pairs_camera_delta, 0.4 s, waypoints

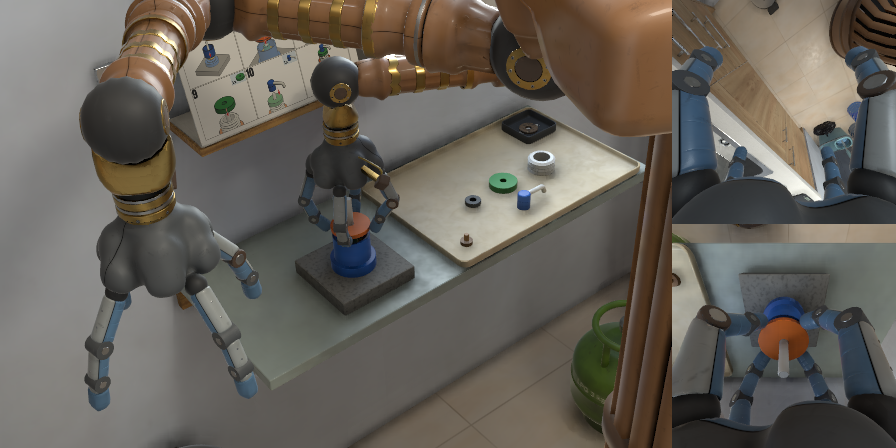R 25 -2 1638, 9 80 60, -98 -3 19, 67, tips 0 -44 178, 43 0 178, 0 43 178, -44 0 178. L -175 128 1032, 8 80 60, 68 -48 55, 195, tips 0 110 179, 110 0 179, 0 -110 179, -110 0 179. Camera 1107, -8 -80 -60

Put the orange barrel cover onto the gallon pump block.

R: position x=+1 y=+10 z=+7 rotation rx=-0.1 ry=-0.2 rz=+0.1 grip=-15 thumb thumb_x=+0 thumb_y=+6 thumb_z=-2 index index_x=-7 index_y=+1 index_z=-3 middle middle_x=+0 middle_y=-8 middle_z=-3 ring ring_x=+8 ring_y=+1 ring_z=-3 | L: position x=+0 y=+0 z=+0
